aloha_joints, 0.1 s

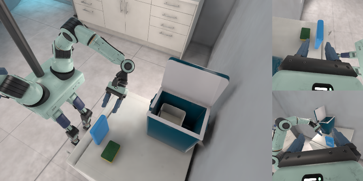R joints -4 -54 -23 126 41 61 104, 194 -252 446, 76 64 -13, 64 -77 -6, 94. L joints -40 45 -48 83 65 77 61, 470 -39 189, -4 -78 -63, -100 6 -2, 54. Torso joints 341. Camera 761 -360 877, -26 55 -79, 89 45 3
[-0.693, 0.783, -0.842, 1.442, 1.141, 1.351, 1.072, 0.57, -0.075, -0.943, -0.409, 2.196, 0.709, 1.057, 1.811, 1.00, 0.341]

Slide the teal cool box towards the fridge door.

[-0.796, 0.830, -1.022, 1.186, 0.888, 1.379, 1.318, 0.57, -0.075, -0.942, -0.408, 2.196, 0.710, 1.056, 1.812, 1.00, 0.340]
